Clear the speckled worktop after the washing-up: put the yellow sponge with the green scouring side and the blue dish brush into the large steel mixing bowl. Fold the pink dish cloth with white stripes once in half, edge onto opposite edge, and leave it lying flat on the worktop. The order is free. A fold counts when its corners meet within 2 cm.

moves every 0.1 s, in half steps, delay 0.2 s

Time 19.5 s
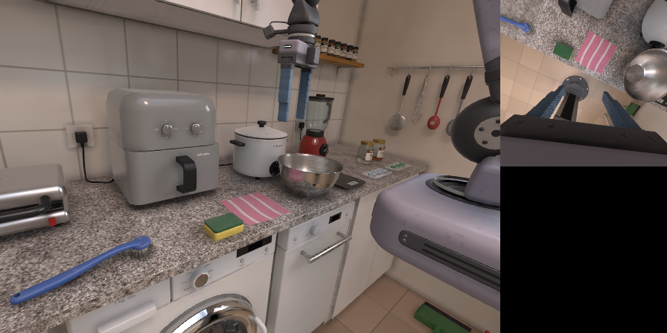C519 R526521410500600499555500584095e581437357

R459562490502462501500
R459562490500462500500
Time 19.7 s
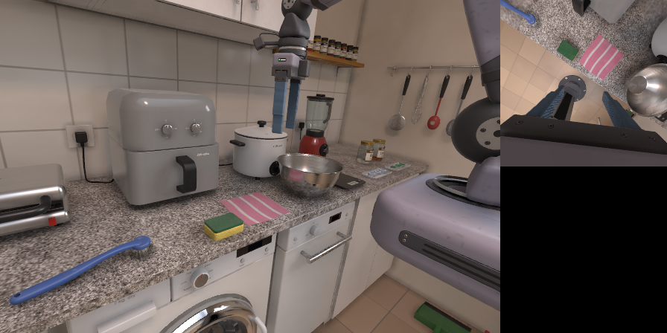C519 R521528409500600499542501591095e577438359

R458564492500462500500
R458564492502462501500
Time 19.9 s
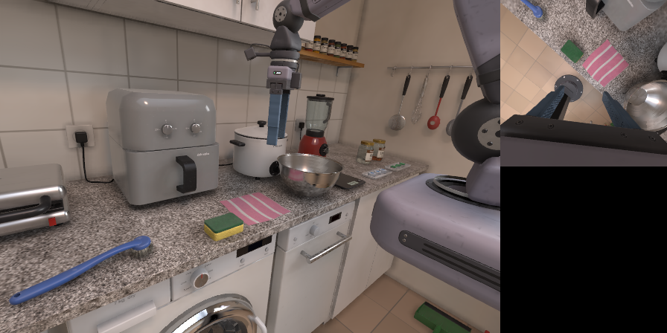C519 R517535408500600500528500596095e574440361

R458562492500462503500
R459562490499464502500
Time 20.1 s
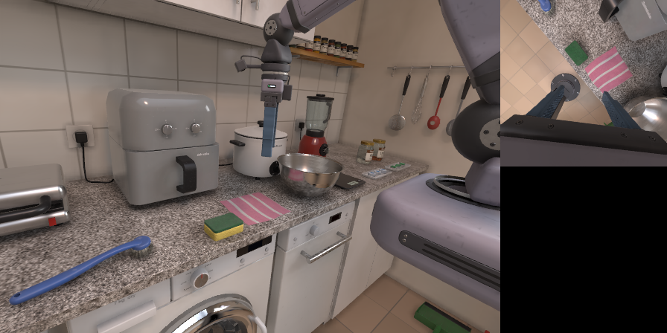C519 R512542407501600500514500599095e569442363

R458564492500464500500
R458564492502462501500
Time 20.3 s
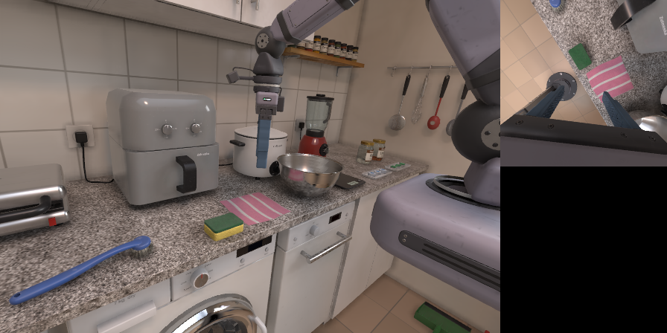C519 R508549406500600500499500600095e565444365

R458562492502462501500
R459560493500462500500
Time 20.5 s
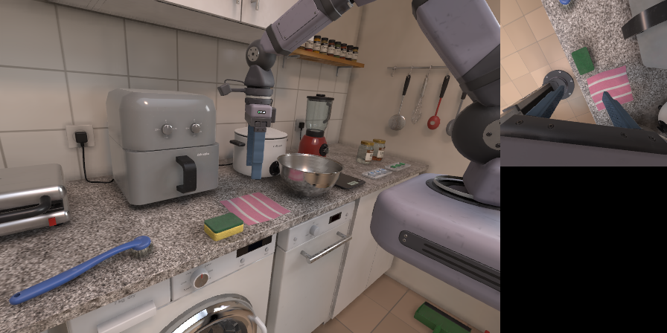C519 R503556405501600500485500599095e560448367

R459562490499462502500
R459562490499464502500
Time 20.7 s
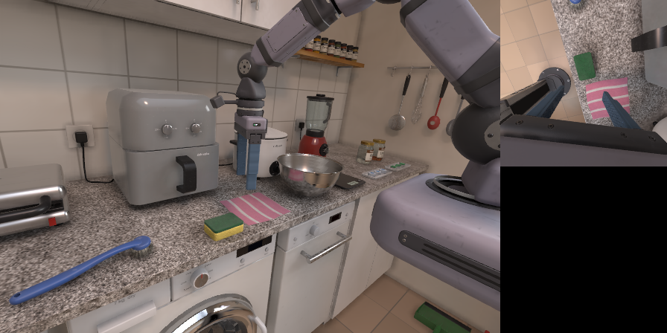C519 R498563403501600500471500596095e555451369

R461560491502466501500
R467550494502470501500
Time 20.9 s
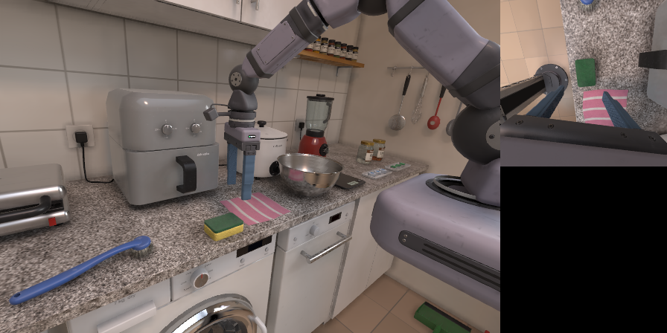C519 R494570402500600499457501590095e550455370

R475536496500478500500
R487520497499488502500
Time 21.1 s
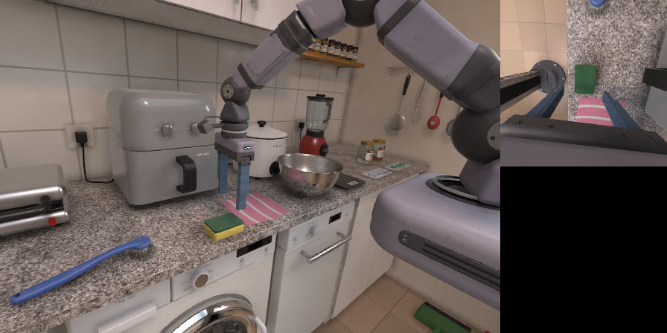C519 R490576401501600500446500584095e546460371

hold
hold
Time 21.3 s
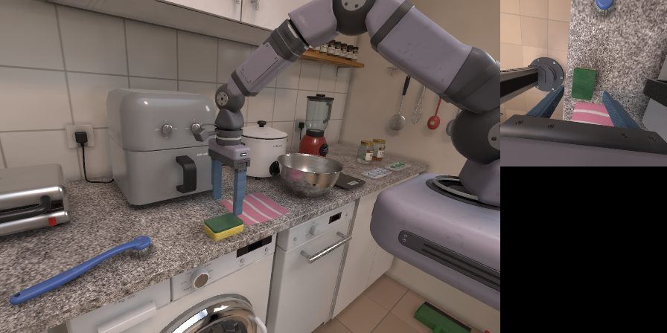C519 R487580401501600500440501580095e543464372

hold
R500502500
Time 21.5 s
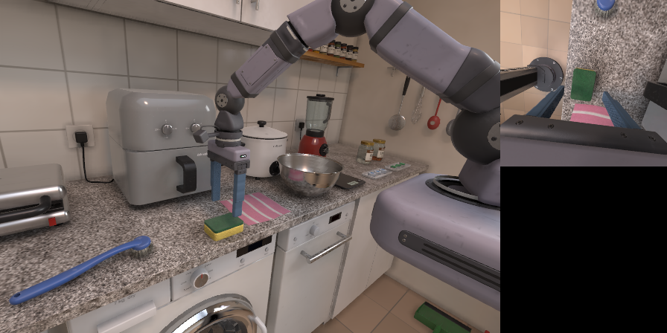C519 R487580401500600500439500579095e542464372

R500518500
R498536499
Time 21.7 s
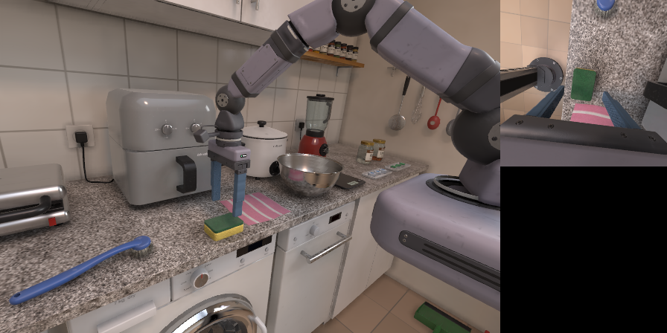C519 R487580401500600500439500579095e542464372

R497550497
R497556497503498500500
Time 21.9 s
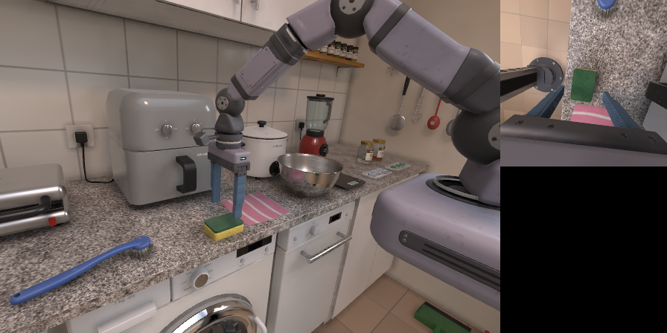C519 R487583401500600500439500580095e542465372

R497550497
R498538499500500500460
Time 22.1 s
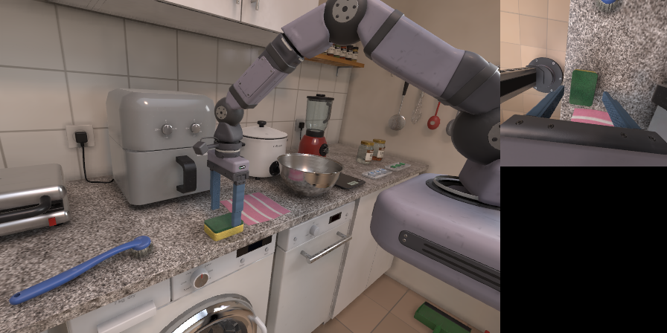C519 R487589400500600500439500579095e540468373

R500522500500500500460
R499510502502500501460
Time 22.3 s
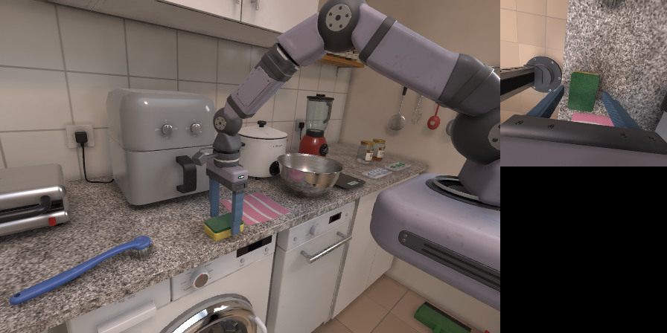C519 R487594400501600501439500579094e538471374

R500504500500500500490
R501504498500500500490
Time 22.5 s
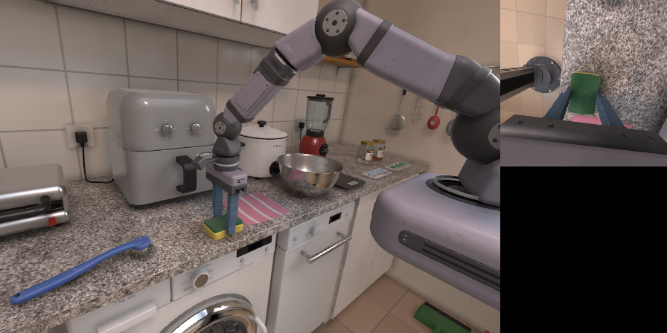C519 R487596400500600501439500579045e537473374

R500504500500500500490
R500504500500500500492
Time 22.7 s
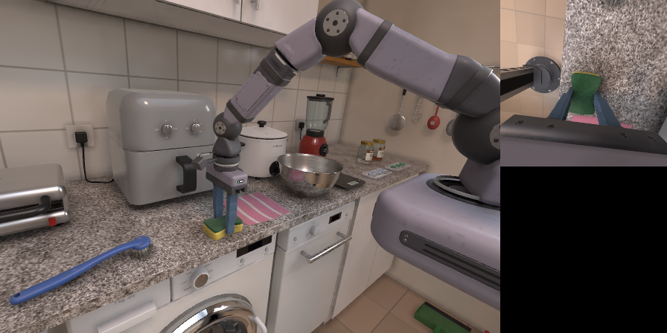C519 R487596400500600501439500579048e537473374

R501504498
hold
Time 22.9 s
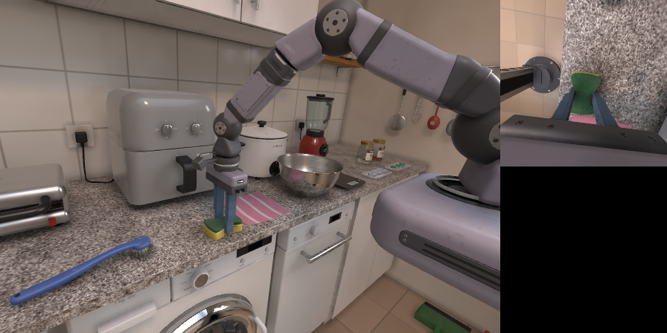C519 R487596400500600501439499579039e537473374

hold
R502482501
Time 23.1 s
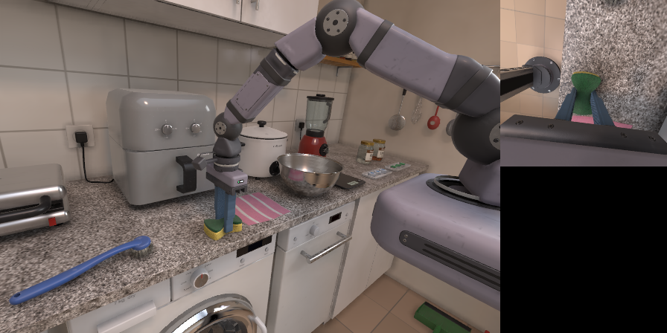C519 R487596400500600501439499579033e537473374

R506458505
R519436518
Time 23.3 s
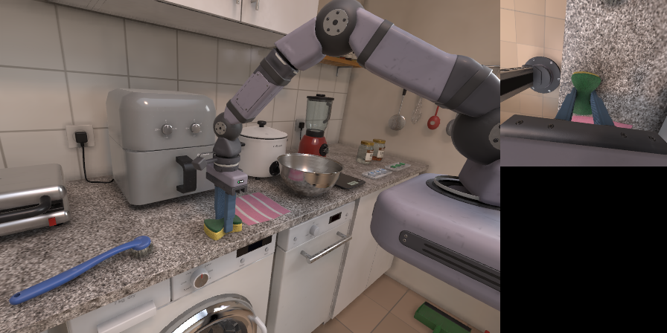C519 R487595400500600501439499579033e537473374

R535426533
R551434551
